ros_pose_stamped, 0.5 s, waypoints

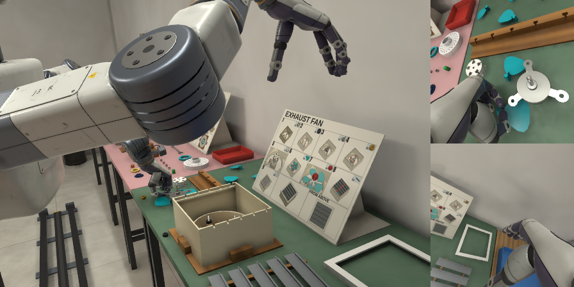R 622 -123 1260, 0 0 -100, 100 0 0, 96, tips 15 -12 123, 21 106 124, 4 106 125, -13 107 122, -28 104 102. L 330 425 810, -12 -25 -96, -68 -68 26, 0, tips 18 -35 106, 19 -54 108, 7 -44 65, -10 -42 58, -22 -41 53. Base. Camera 353 -762 1346, 14 95 -29, 98 -17 -8
right_pose: {position: {x: 0.6222, y: -0.1230, z: 1.2604}, orientation: {x: 0.707, y: 0.707, z: 0.000, w: 0.000}}
right_gripper: {position: 0.0960}
right_thumb: {thumb_x: 0.0150, thumb_y: -0.0120, thumb_z: 0.1231}
right_index: {index_x: 0.0211, index_y: 0.1056, index_z: 0.1242}
right_middle: {middle_x: 0.0040, middle_y: 0.1062, middle_z: 0.1253}
right_ring: {ring_x: -0.0125, ring_y: 0.1067, ring_z: 0.1216}
right_little: {little_x: -0.0281, little_y: 0.1044, little_z: 0.1022}
left_pose: {position: {x: 0.3304, y: 0.4252, z: 0.8095}, orientation: {x: 0.917, y: -0.375, z: -0.007, w: 0.138}}
left_gripper: {position: 0.0000}
left_thumb: {thumb_x: 0.0175, thumb_y: -0.0348, thumb_z: 0.1060}
left_index: {index_x: 0.0188, index_y: -0.0542, index_z: 0.1077}
left_middle: {middle_x: 0.0067, middle_y: -0.0440, middle_z: 0.0655}
left_ring: {ring_x: -0.0098, ring_y: -0.0422, ring_z: 0.0582}
left_little: {little_x: -0.0219, little_y: -0.0408, little_z: 0.0528}
base: {forward: 0.0000, left: 0.0000, turn_left: 0.000}

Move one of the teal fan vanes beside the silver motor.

right_pose: {position: {x: 0.6224, y: -0.1227, z: 1.2600}, orientation: {x: 0.707, y: 0.707, z: 0.000, w: 0.000}}
right_thumb: {thumb_x: 0.0149, thumb_y: -0.0119, thumb_z: 0.1231}
left_pose: {position: {x: 0.3325, y: 0.4243, z: 0.8053}, orientation: {x: 0.926, y: -0.349, z: 0.034, w: 0.142}}
left_thumb: {thumb_x: 0.0182, thumb_y: -0.0361, thumb_z: 0.1056}
left_index: {index_x: 0.0190, index_y: -0.0524, index_z: 0.1068}
left_middle: {middle_x: 0.0066, middle_y: -0.0439, middle_z: 0.0670}
left_ring: {ring_x: -0.0099, ring_y: -0.0421, ring_z: 0.0594}
left_little: {little_x: -0.0209, little_y: -0.0403, little_z: 0.0541}
base: {forward: 0.0000, left: 0.0001, turn_left: 0.000}
